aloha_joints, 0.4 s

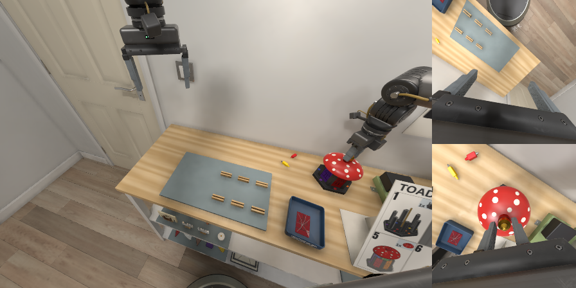R joints 122 63 -136 85 -74 15 -87, 476 -583 160, 0 0 -100, 26 -97 0, 33. L joints 138 -5 -125 62 -85 60 144, 549 71 452, 0 0 -100, 0 100 0, 110. Torso joints 729. Base. Camera 132 -11 629, 71 -9 -70, -13 -99 0
[2.416, -0.093, -2.190, 1.089, -1.479, 1.046, 2.517, 1.00, 2.130, 1.103, -2.381, 1.482, -1.295, 0.265, -1.519, 0.30, 0.729, 0.000, 0.000, 0.000]

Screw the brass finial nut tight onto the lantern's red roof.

[2.415, -0.091, -2.187, 1.091, -1.478, 1.042, 2.520, 1.00, 2.135, 1.100, -2.395, 1.482, -1.282, 0.269, -2.425, 0.30, 0.730, 0.000, 0.000, 0.000]
